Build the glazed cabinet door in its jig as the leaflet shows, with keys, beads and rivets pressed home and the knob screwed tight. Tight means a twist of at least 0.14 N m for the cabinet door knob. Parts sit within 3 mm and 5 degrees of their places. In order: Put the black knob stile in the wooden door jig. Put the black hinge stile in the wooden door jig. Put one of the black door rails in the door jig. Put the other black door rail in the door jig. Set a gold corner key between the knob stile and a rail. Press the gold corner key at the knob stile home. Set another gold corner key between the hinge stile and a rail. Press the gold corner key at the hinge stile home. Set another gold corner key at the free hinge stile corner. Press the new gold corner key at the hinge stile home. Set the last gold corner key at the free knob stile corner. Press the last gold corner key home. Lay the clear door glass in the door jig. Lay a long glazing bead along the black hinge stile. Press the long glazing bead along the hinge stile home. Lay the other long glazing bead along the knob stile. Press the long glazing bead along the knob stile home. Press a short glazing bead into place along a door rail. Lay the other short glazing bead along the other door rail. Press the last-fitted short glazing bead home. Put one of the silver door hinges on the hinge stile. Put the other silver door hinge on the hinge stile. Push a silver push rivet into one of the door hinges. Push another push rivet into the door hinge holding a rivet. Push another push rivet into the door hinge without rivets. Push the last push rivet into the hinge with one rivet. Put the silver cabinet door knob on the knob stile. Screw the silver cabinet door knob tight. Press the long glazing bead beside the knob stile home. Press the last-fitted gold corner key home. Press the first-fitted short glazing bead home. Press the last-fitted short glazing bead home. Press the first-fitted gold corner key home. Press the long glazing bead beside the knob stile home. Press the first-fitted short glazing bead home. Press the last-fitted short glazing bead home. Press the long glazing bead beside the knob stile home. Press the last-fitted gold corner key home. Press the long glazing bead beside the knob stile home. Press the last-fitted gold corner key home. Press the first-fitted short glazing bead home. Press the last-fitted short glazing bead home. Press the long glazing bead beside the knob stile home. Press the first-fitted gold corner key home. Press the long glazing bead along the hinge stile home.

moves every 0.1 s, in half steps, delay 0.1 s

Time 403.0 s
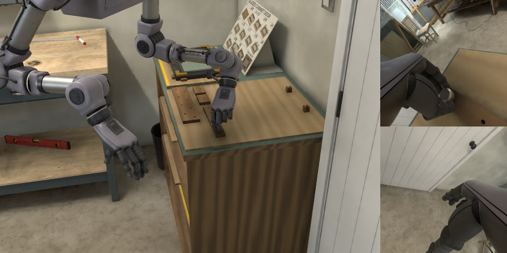C530 R448666491494600492589502455096t515488623i526605624m505606625r484606622l460602603e359616545 L518695593500600500534500594022t515474624i522437626m505438625r489460561l473462556e456634645

L500460500
L500468500r500499497l500499498
L500476500
hold
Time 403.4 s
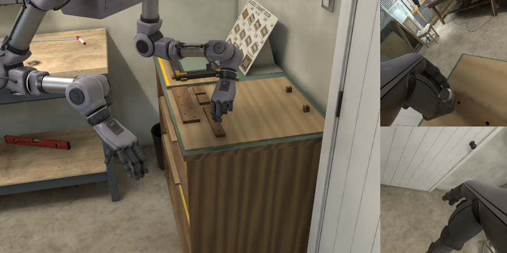C530 R448666491494600492589502455096t515488623i526605624m505606625r484606622l460602603e359616545 L518688593500600500534500594022t515474624i522437626m505438625r488459558l473462554e456634645

L500496500r500499498l500499498
hold
hold
B501500502
B503501508
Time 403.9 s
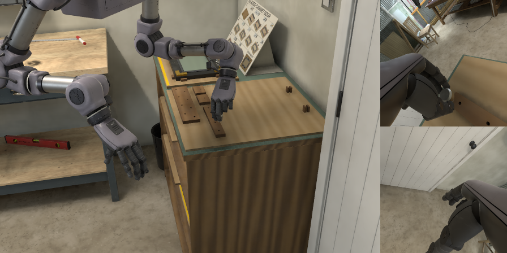C530 R448666491494600492589502455096t515488623i526605624m505606625r484606622l460602603e359616545 L518687593500600500534500594022t515474624i522437626m505438625r488458556l472460551e456634646

B505501518
B508502529
B512502539
B515503547
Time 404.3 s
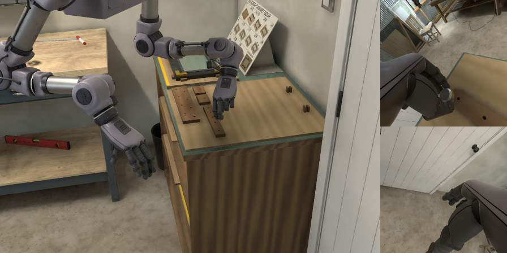C530 R455666492494600492591502459096t515488623i526605624m505606625r484606622l460602603e363616541 L519687597500600500530500595022t515474624i522437626m505438625r488458556l472460551e455634646

B517504554
B519505563
B521505569
B523505576
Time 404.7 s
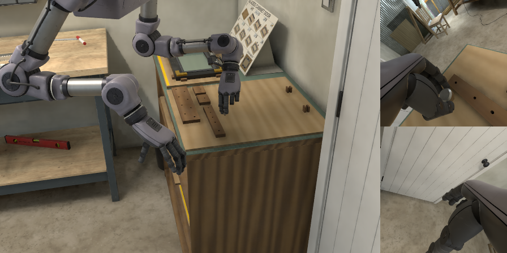C530 R476666494496600491596502473096t515488623i526605624m505606625r484606622l460602603e378616530 L524687608500600500515500599022t515474624i522437626m505438625r488458556l472460551e453634647

B524506580
B525507582
B525507585
B526507587
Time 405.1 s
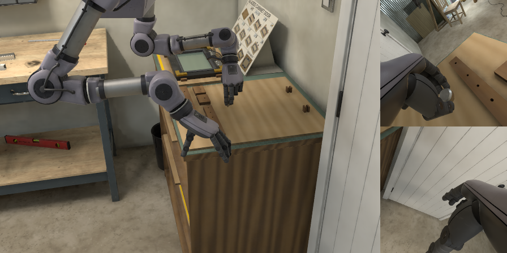C530 R506666504498599490600502495096t515488623i526605624m505606625r484606622l460602603e403616517 L528687626500600500493500600022t515474624i522437626m505438625r488458556l472460551e450634648

B526507588
B526506585
B525506582
B524506579
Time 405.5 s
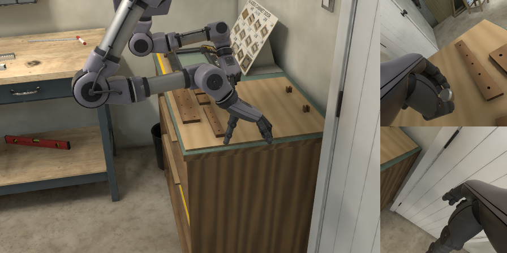C530 R536666522500599490598502519096t515488623i526605624m505606625r484606622l460602603e433616510 L528687646500600500469500595022t515474624i522437626m505438625r488458556l472460551e447634649

B522506574
B520505567
B518504560
B516504554
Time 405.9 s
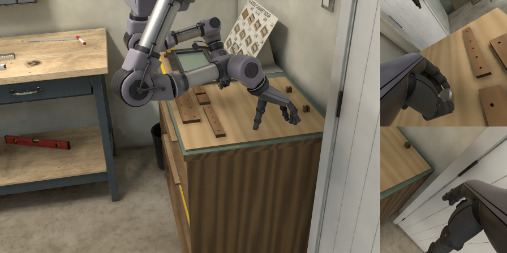C530 R558666544502599490592502539096t515488623i526605624m505606625r484606622l460602603e459616510 L524687663500600500450500586022t515474624i522437626m505438625r488458556l472460551e444634648

B514503545
Lt500491498i499507498m500504499r500499500l500499499 B511502536
B508501526
B505501516
